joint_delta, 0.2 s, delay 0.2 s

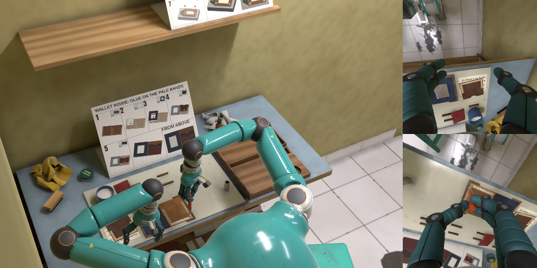R joints 120 48 -64 115 103 -98 -13, 403 -27 125, 0 0 -100, -31 95 0, 2, tips 0 -10 145, 12 9 146, -12 10 146. L joints 116 78 -65 140 107 -102 -13, 346 212 111, 2 20 -98, 21 96 20, 89, tips 0 54 145, 12 -52 147, -12 -52 147. Torso joints 358. Base. Camera -545 652 1524, 58 -44 -68, -57 -82 4

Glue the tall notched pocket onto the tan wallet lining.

R495501498469490496466498t500502499i500499500m500497499 L500500500500500500500501t500500500i500500500m500500500 B500500500
